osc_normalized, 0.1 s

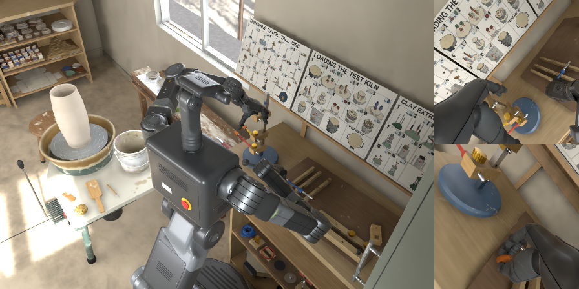R 410 -65 32, 9 -8 -99, 98 17 8, 8, tips 15 34 125, 24 57 126, 6 57 125, -10 42 57, -22 41 52. L 386 62 319, 2 4 -100, -91 41 0, 96, tips 15 12 123, 23 -105 125, 6 -106 125, -10 -40 66, -21 -39 59. Base. Camera -604 -685 1315, 53 51 -67, 69 -72 0

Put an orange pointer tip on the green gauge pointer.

[0.000, 0.000, 0.000, 0.000, 0.000, 0.000, 1.00, -0.003, -0.007, -0.002, 0.002, 0.011, -0.001, 0.000, 0.000, 0.000, 0.000, 0.000, 0.000, 0.000, 0.000, 0.000, 0.000, 0.000, 0.000, 0.000, 0.000, 0.000, -1.00, 0.000, -0.045, 0.010, 0.004, 0.024, 0.006, 0.000, 0.010, 0.002, 0.000, 0.000, 0.000, 0.000, 0.000, 0.000, 0.000, 0.000, 0.000]
